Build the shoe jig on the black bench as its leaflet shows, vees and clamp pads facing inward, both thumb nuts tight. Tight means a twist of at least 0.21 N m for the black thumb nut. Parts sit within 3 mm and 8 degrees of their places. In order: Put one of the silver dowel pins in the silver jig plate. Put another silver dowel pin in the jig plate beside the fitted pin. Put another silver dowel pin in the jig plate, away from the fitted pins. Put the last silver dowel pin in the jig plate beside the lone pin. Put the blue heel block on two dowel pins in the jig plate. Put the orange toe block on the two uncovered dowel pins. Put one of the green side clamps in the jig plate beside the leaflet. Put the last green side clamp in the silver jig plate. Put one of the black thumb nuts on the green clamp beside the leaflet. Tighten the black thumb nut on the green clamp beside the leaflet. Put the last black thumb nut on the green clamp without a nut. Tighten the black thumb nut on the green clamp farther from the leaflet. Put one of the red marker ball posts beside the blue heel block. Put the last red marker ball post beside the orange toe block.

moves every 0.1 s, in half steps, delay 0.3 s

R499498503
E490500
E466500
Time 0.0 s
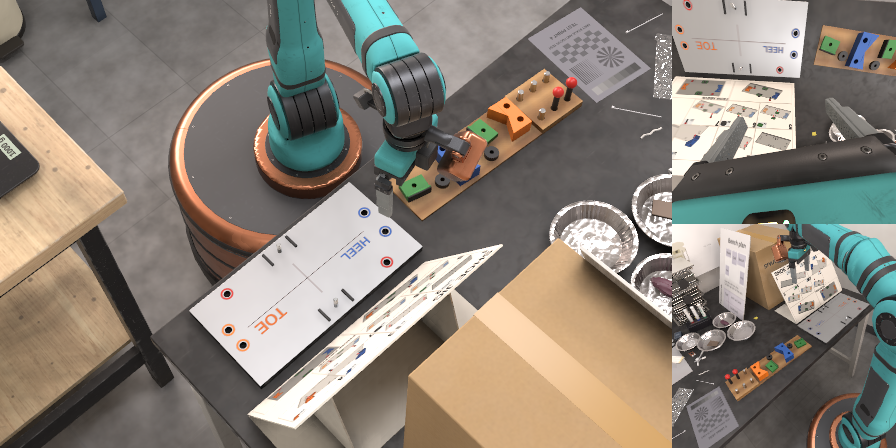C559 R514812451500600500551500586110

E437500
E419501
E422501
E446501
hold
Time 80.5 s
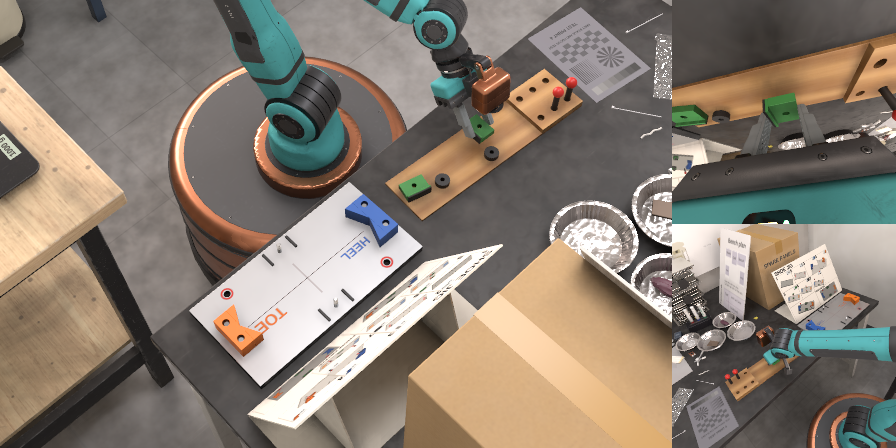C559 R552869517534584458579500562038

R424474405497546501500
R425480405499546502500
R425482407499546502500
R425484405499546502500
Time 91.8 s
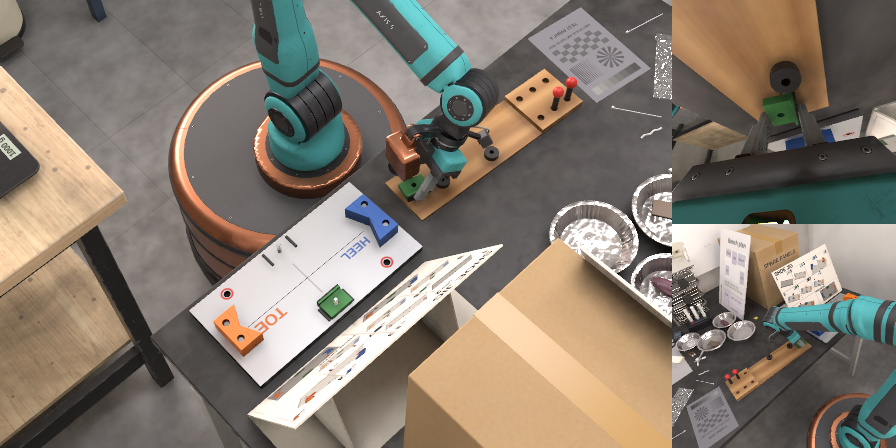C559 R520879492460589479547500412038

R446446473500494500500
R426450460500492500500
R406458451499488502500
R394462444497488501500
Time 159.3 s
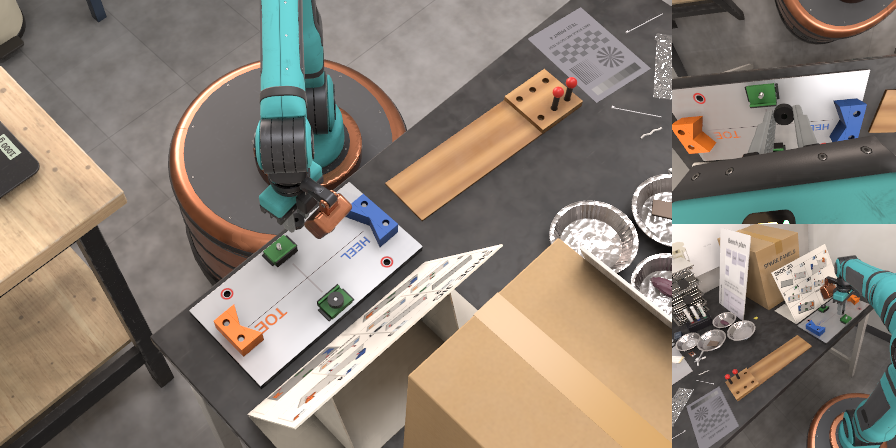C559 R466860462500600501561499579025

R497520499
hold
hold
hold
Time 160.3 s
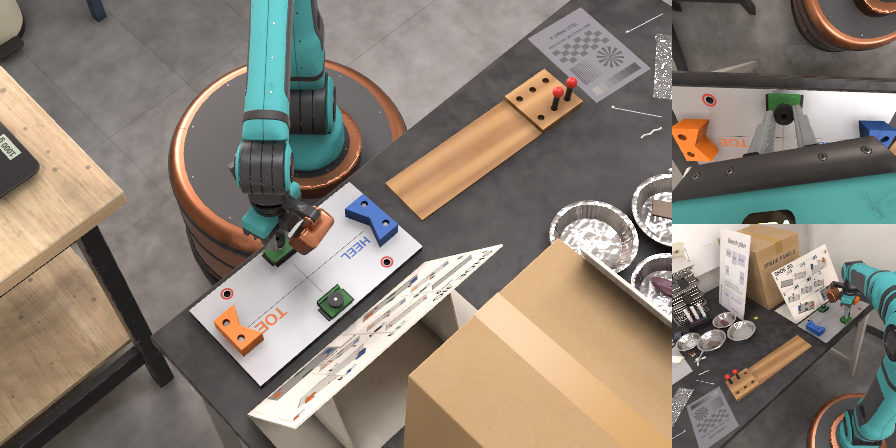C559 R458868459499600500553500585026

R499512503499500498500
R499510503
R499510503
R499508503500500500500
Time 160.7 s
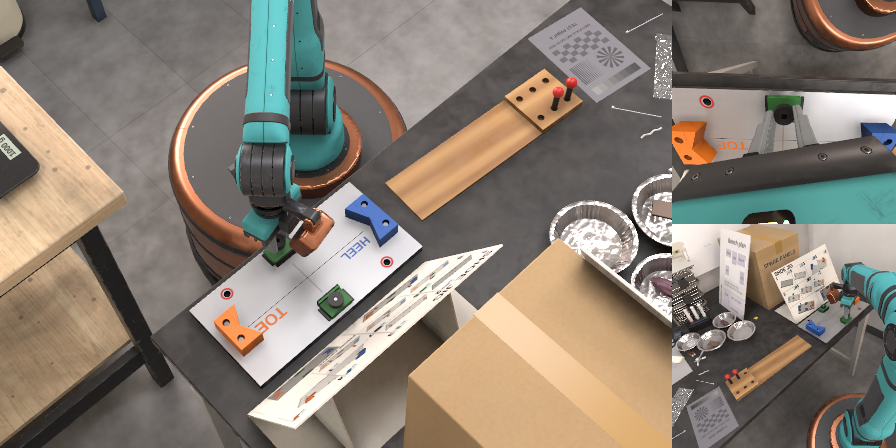C559 R458870459499600500553500585026

hold
hold
R499500503500540500500
R499500503500584500500
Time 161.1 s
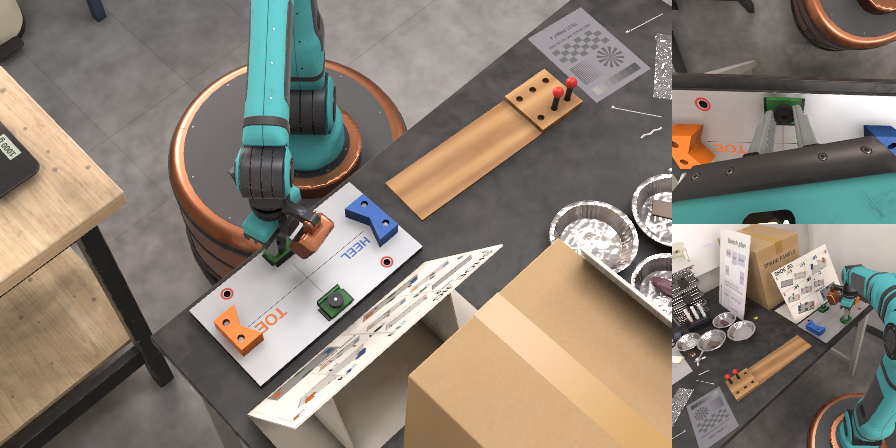C559 R458872459500600500553500585025

R500500503500616500500
R500500503500624500500
R499500502500624500500
R499500502500624500500
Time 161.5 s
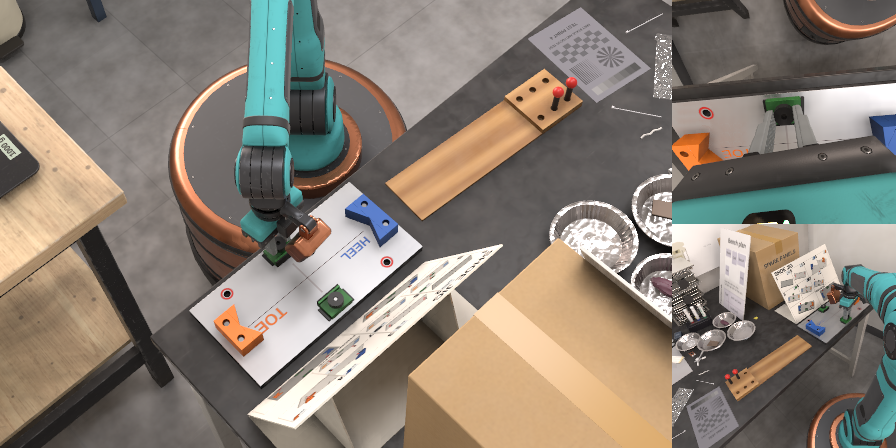C559 R458872459500600500569500572025

R500500502500624500500
R498500502500626500500
R498500502500626500500
R499500503500626500500
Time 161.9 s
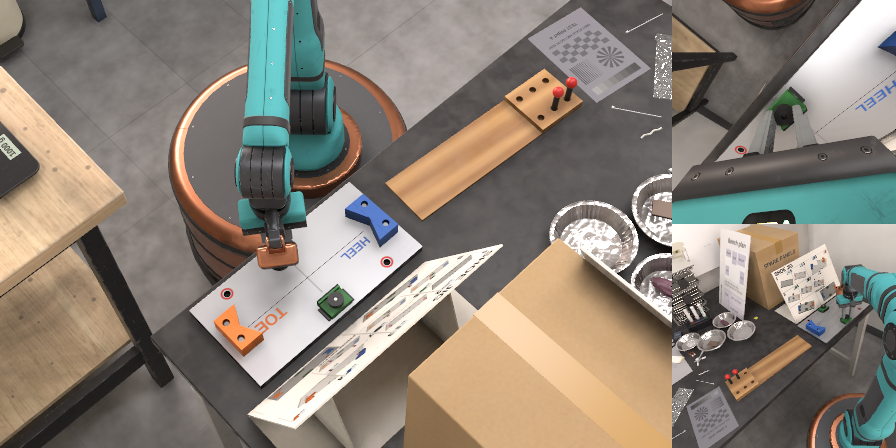C559 R459872459500600500600500505025

R498500501500626500500
R498500501500626500500
R499500502500624500500
R498500504500624500500
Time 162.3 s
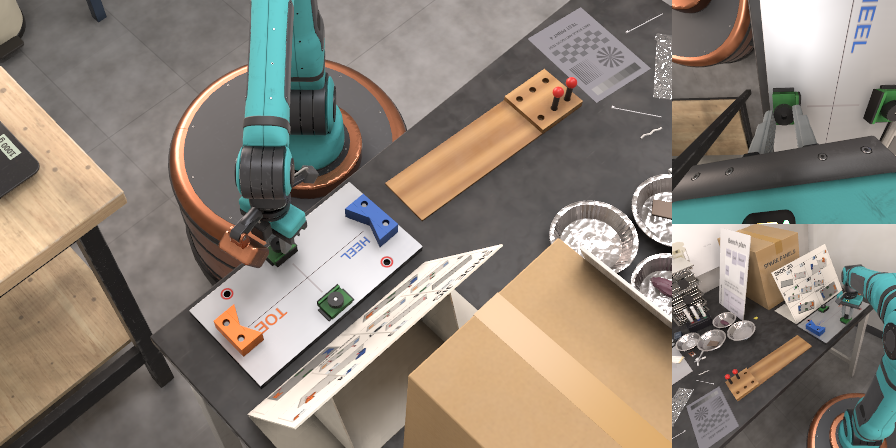C559 R459872459500600500576500435025

R497500503500624500500
R498500504502626500500
R498500502502626500500
R497500503502626499500
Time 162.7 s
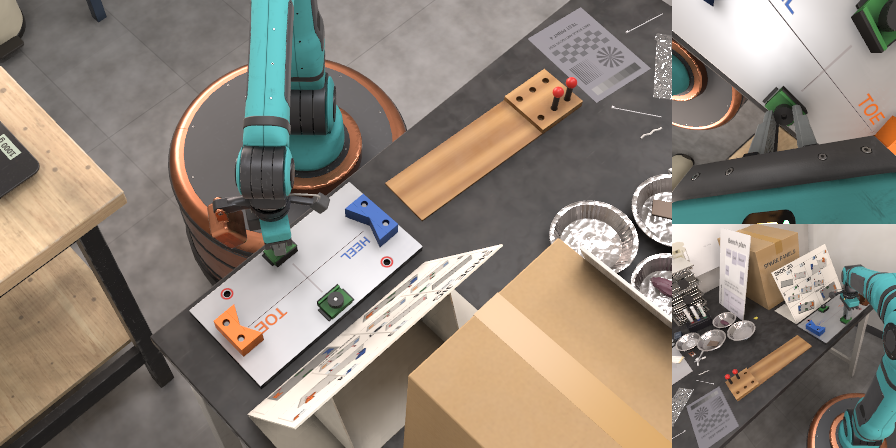C559 R459872459500600500510500401025

R497500504500626500500
R498500504500618500500
R497500503502582501500
R498500503502542501500
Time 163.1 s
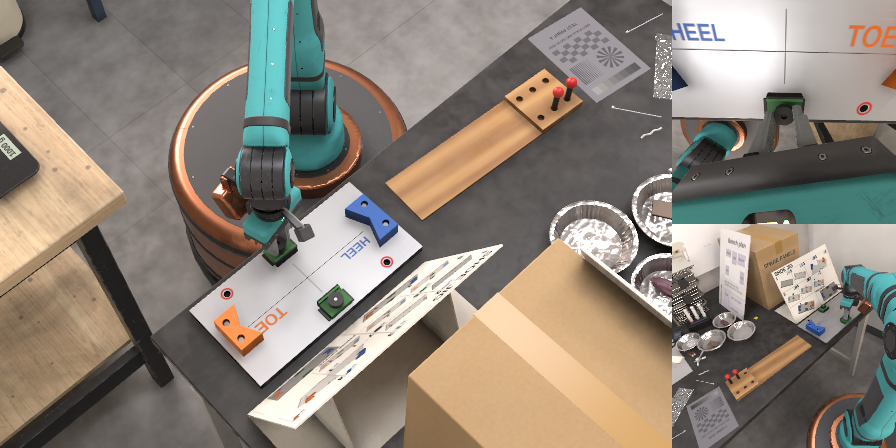C559 R459872459500600500438500421025

hold
hold
hold
R499498504500500500515
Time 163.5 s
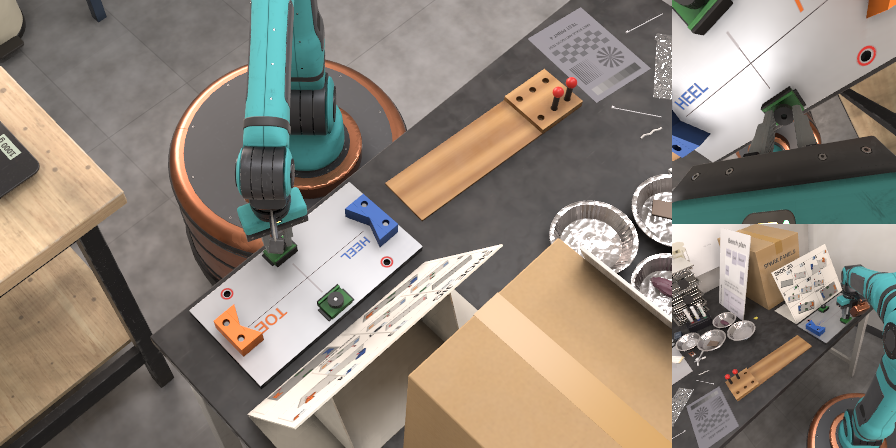C559 R459872458500600500407500464025

R499496504500494500511
R499496504500458500500
R499496502500416500500
R499496502500384500500
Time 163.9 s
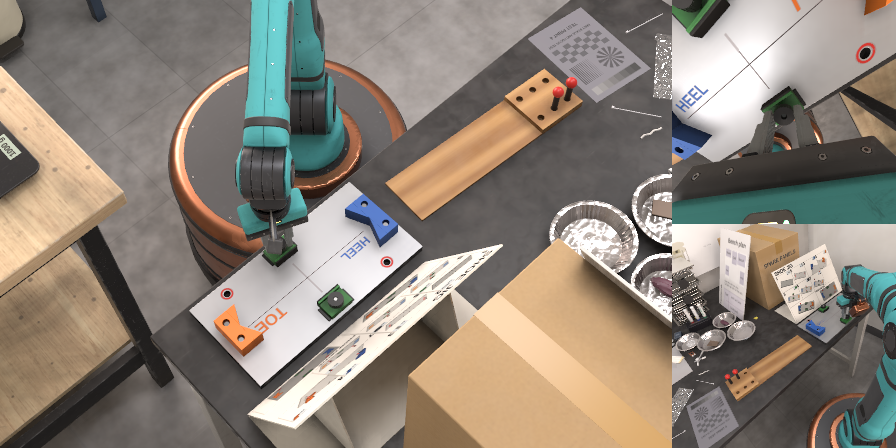C559 R459872459500600500406500465038

R501496503500374500500
R500498503500372500500
R500498503500372500500
R499498503500372500500
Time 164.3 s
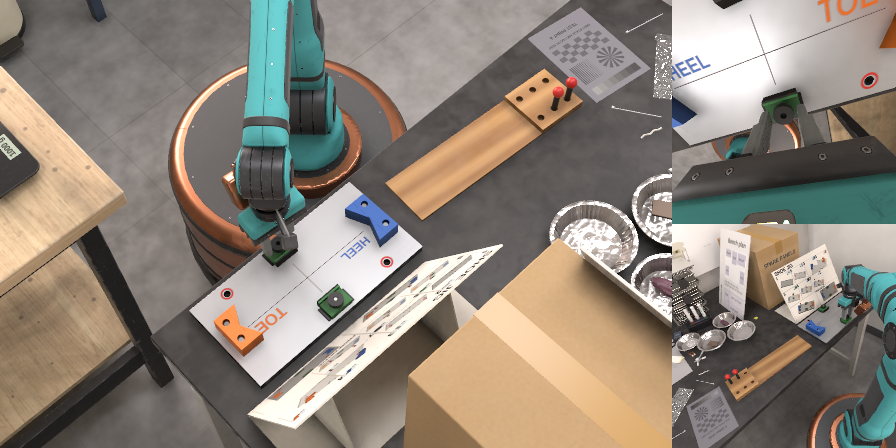C559 R458872459500600500427500431036

R498496502500372500500
R500496502498372500500
R500498502498372500500
R499498502498372499500
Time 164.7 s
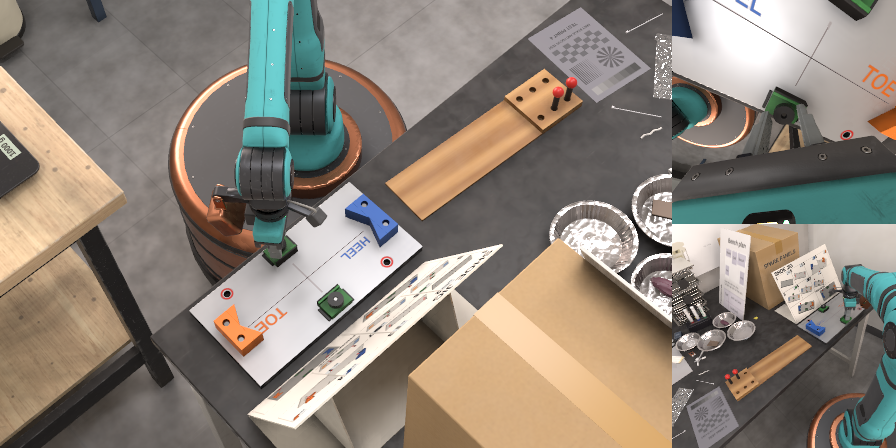C559 R458872459500600501498501400036

R499498502500372500500
R500498503500372500500
R500498503499372498500
R499498503499372498500
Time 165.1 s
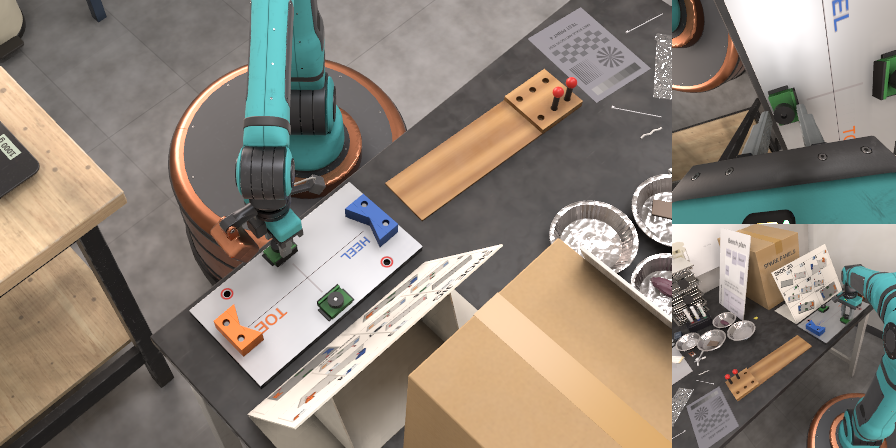C559 R459872459500600500569500428036

R498498502500374498500
R500498502500374500500
R500498502500372500500
R499496504500372500500
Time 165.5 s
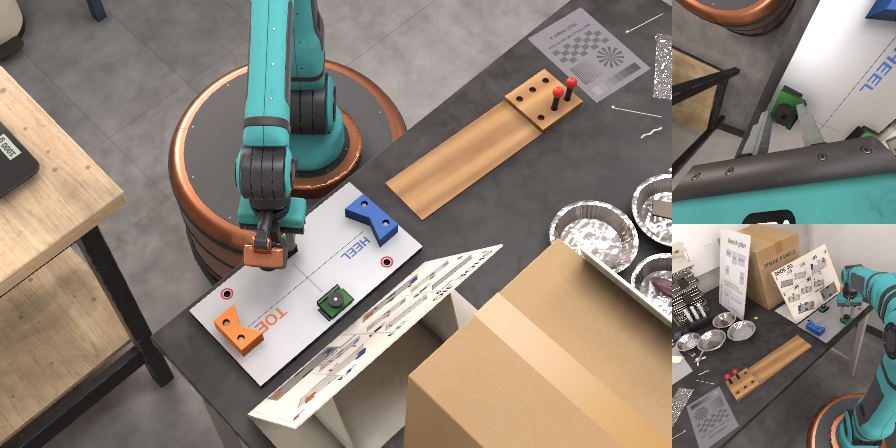C559 R459872459500600500600500498036

R498496503500372500500
R500496503500372500500
R500498503500372500500
R501498502499372498500
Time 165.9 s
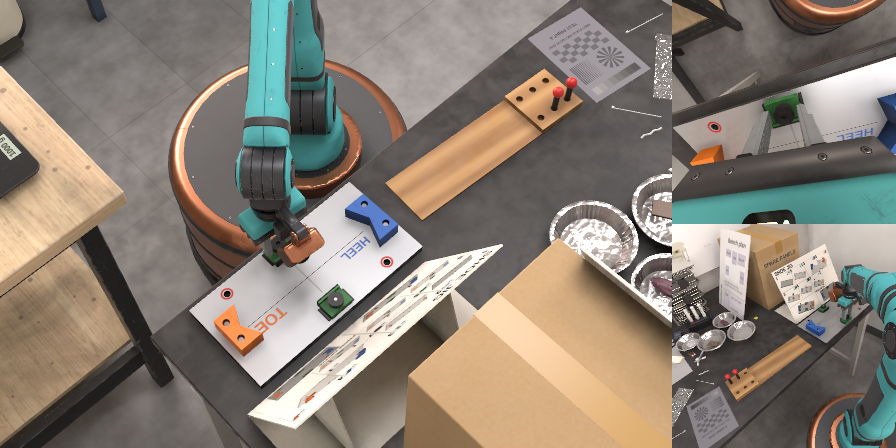C559 R459872459500600500572500569036

R498498502500372498500
R498498502500372500500
R500498502500372500500
R499498502500374500500
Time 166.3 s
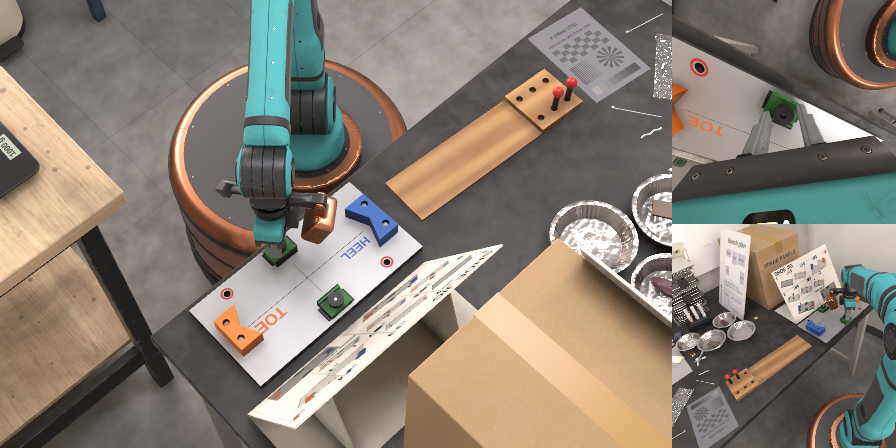C559 R459872459500600500502500600036

R499498502500380500500
R499498501500416500500
hold
hold
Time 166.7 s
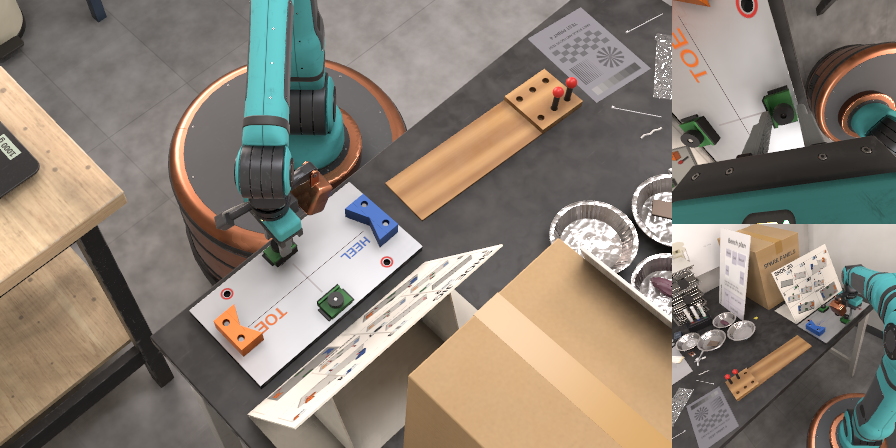C559 R459872459500600500431500572036

hold
R499498503500500500500
hold
hold
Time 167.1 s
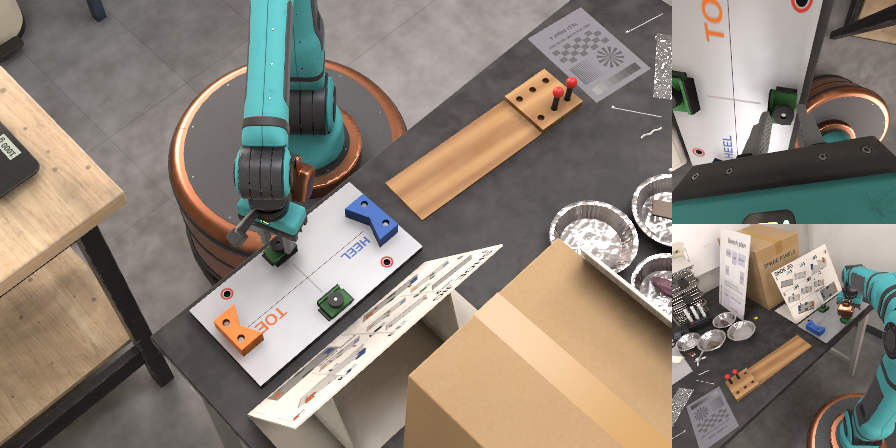C559 R458872459501600500409500542036

hold
hold
R500496504
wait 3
R501498502500500500464
hold
hold
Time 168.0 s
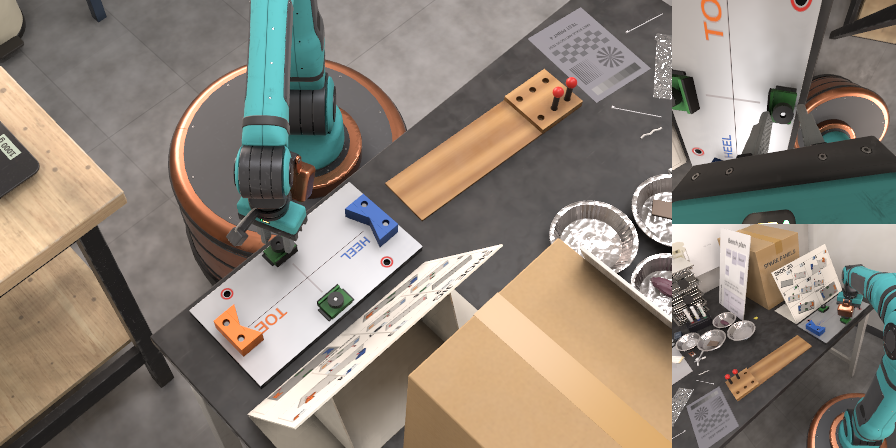C559 R458872459501600500409500542036

hold
R499498503500506500500
R499498503500544500500
R499498503500586500500
R499498503501616502500
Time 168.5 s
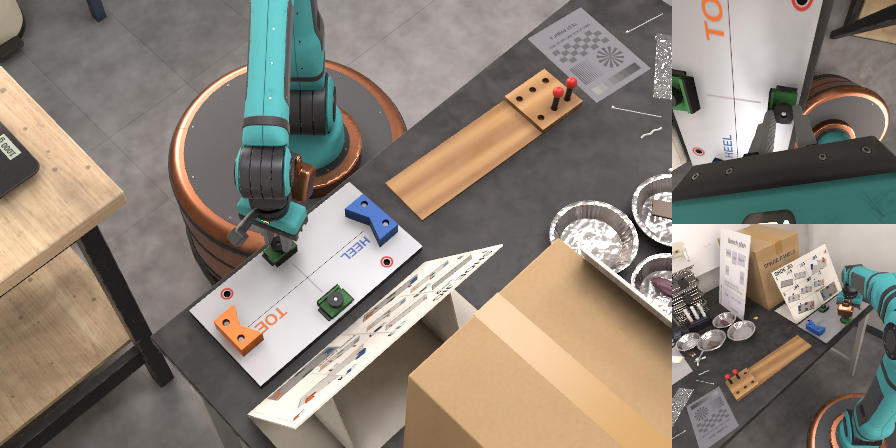C559 R459872459501600500409500542025

R498498504500626500500
R497498503500628500500
R498498503500628500500
R499498504502628501500
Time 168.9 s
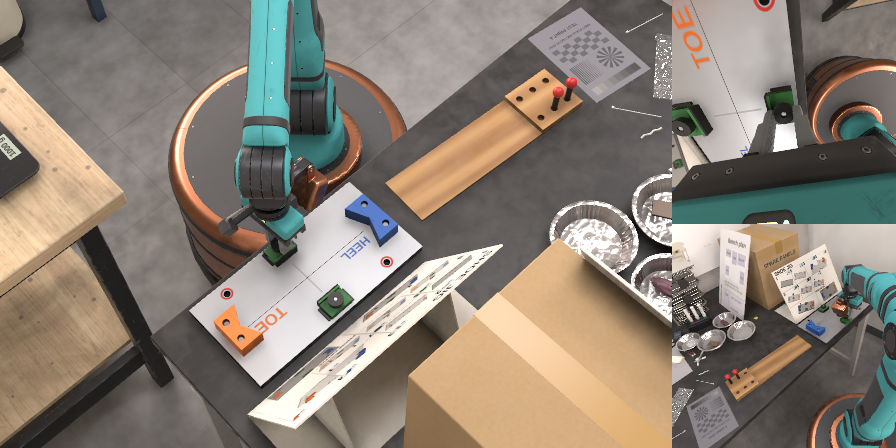C559 R459872459500600500434500575025

R497498504502628500500
R498498504500628500500
R497498505501628502500
R498498505501628502500
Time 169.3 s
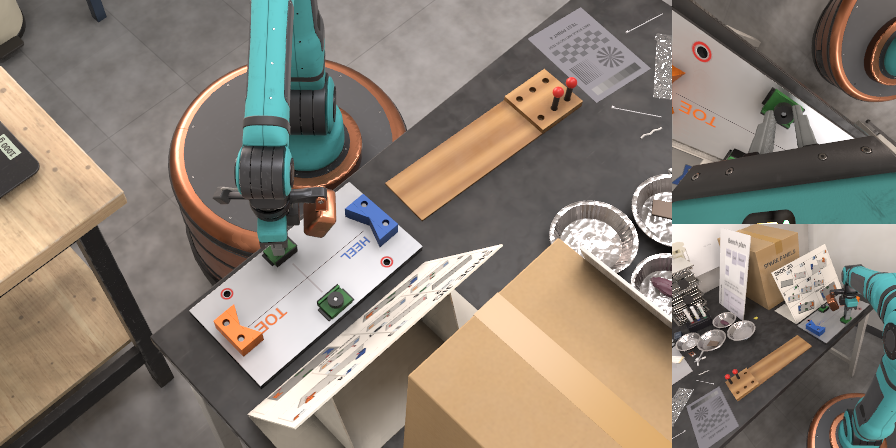C559 R459872459501600500506500600025

R498498507501628502500
R498498506501628501500
R499498506502628501500
R498498506502628501500
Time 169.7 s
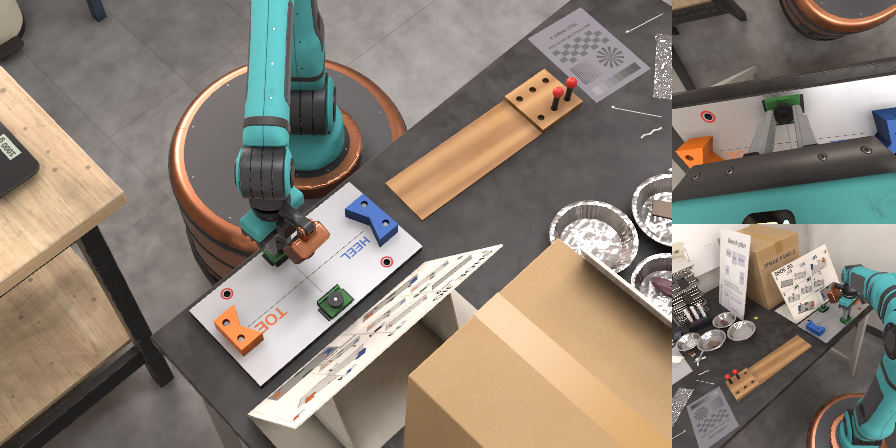C559 R459872458500600500575500566025

R499498506502628500500
R498498506502628500500
R500498506502628499500
R501498506502628499500
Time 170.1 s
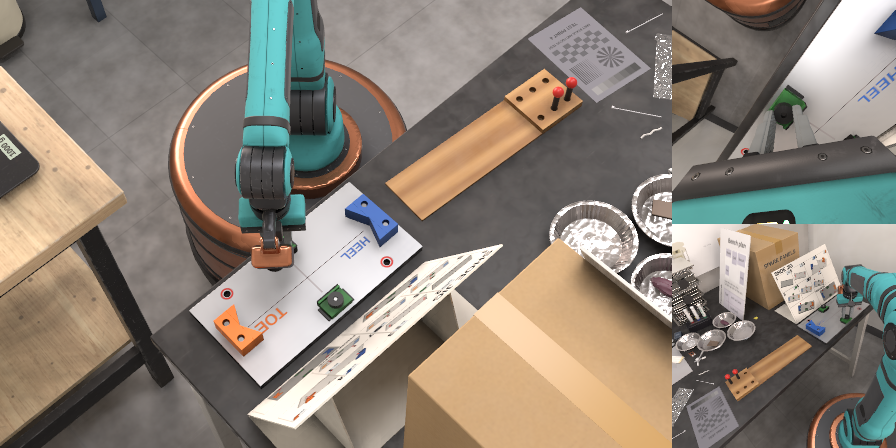C559 R459872458500600499600500494025

R500498507502628499500
R500498506501628499500
R501498505501628498500
R501498504501628498500
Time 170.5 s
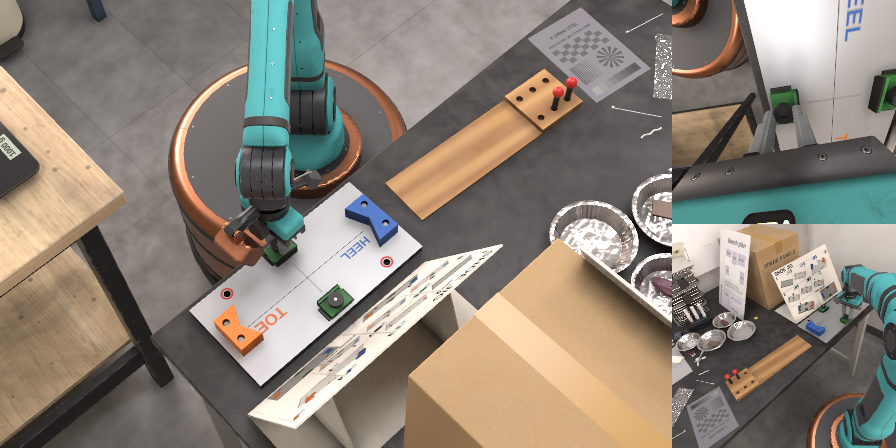C559 R458872458500600500566500425025

R501498504500628498500
R500498504500628498500
R501498504500628500500
R502498504502628499500
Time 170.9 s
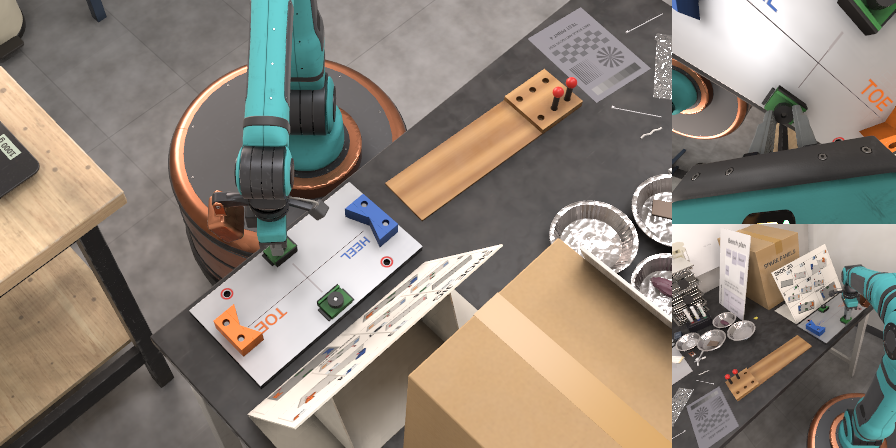C559 R458872459500600500494500400025

R501498504502620499500
R500498503501584499500
R501498503501544498500
hold
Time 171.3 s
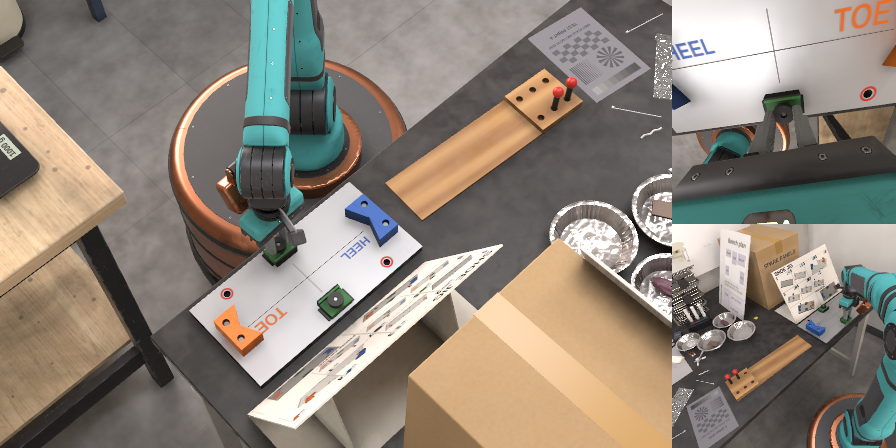C559 R458872459500600500425500434025

hold
hold
R501498503500500500514
R501498503500500500511
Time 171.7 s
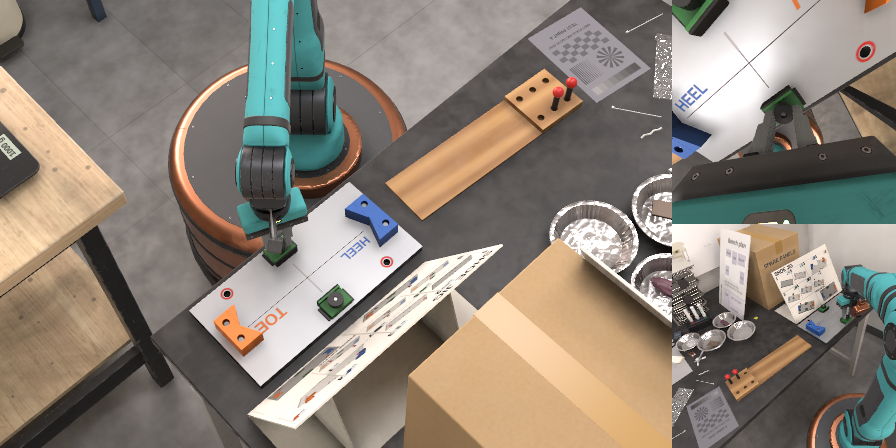C559 R458872459500600500406500466025

hold
hold
R499498504501492498500
R499498504501456498500
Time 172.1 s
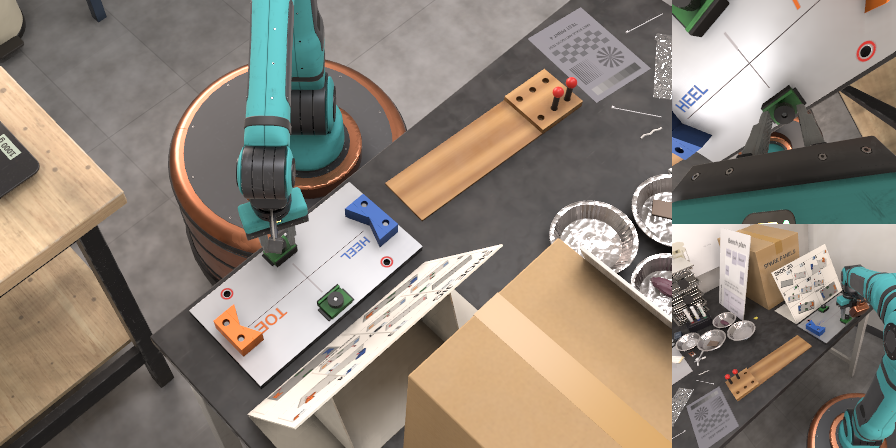C559 R459872459500600500406500466036

R499498502500414500500
R499496502500384500500
R499496502498374499500
R499498501499372499500
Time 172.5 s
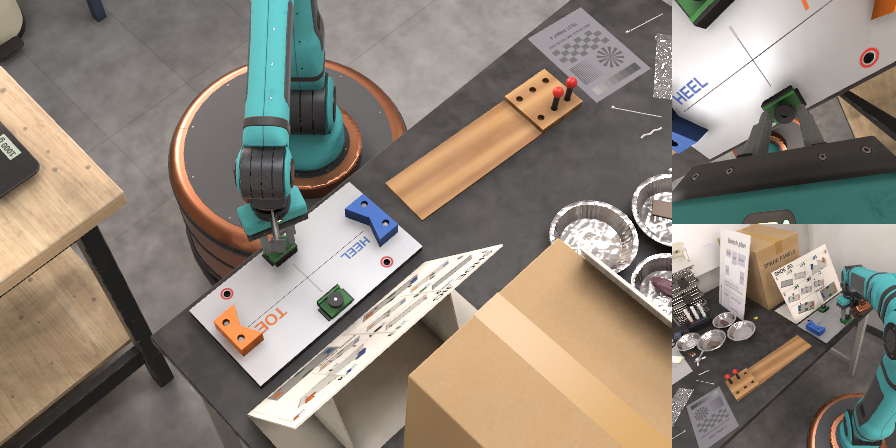C559 R459872459500600501412501453036

R500498503497372500500
R499498503498372501500
R498496502500372500500
R500498502500372500500
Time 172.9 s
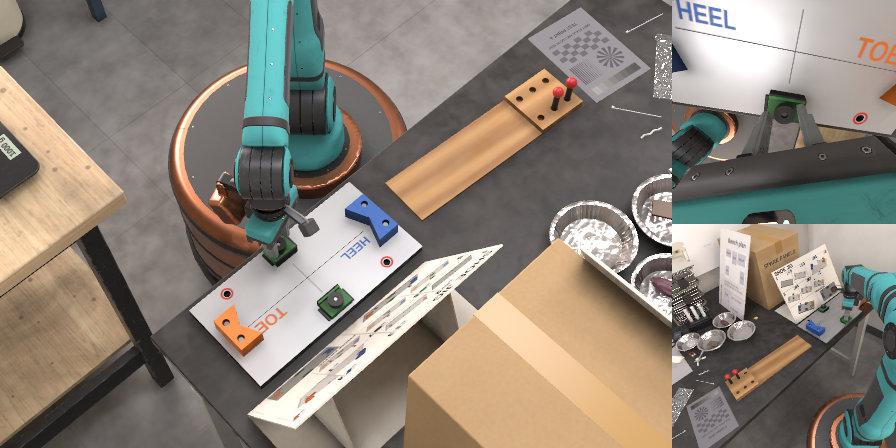C559 R459872459501600500469501405036

R500498502500372500500
R501498503498372499500
R498496503498374499500
R500498503499374499500
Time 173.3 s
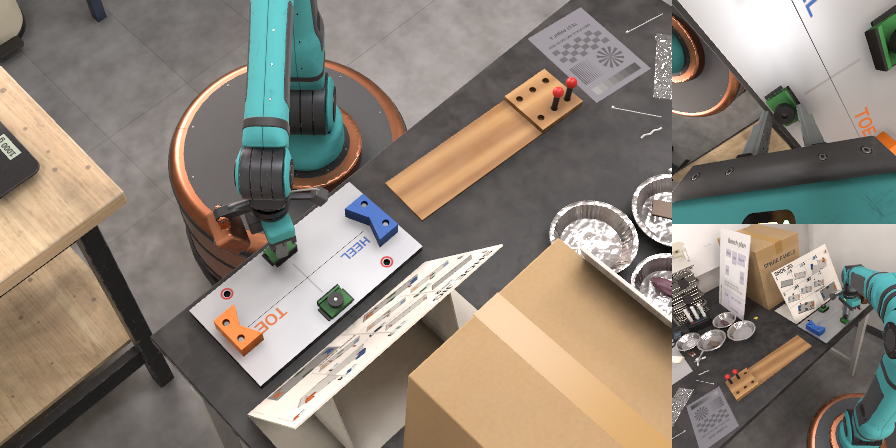C559 R459872459500600501545501411036

R500498503500372500500
R499498503500372500500
R498498502500372500500
R498498502498372498500
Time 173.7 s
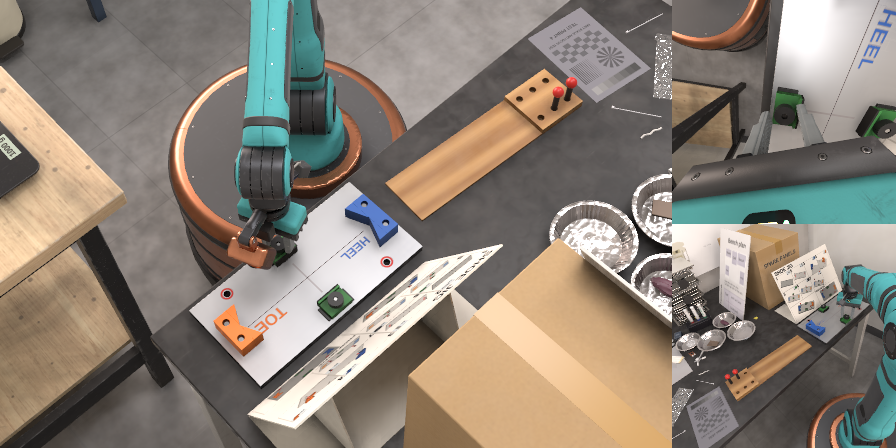C559 R459872459500600500595500468036

R500498502498372498500
R499496502498372499500
R499496502500372500500
R500498503500372500500
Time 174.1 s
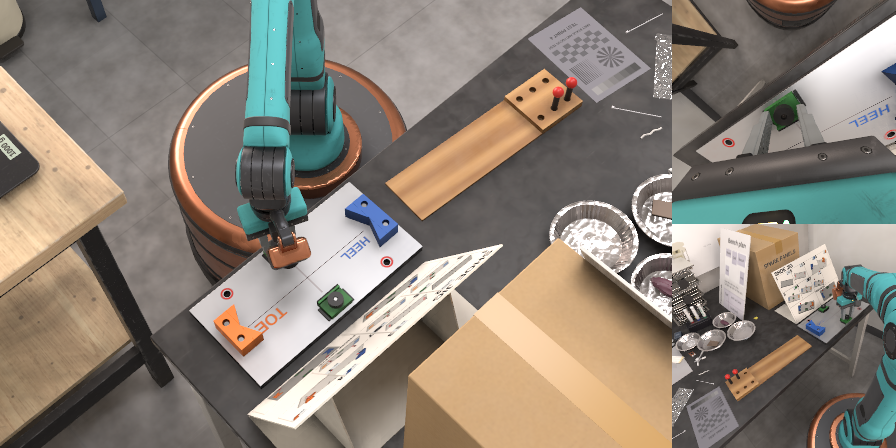C559 R459872459500600500589500545036

R500498503500374500500
R499498503500374500500
R498498502500372500500
R500498502500372500500
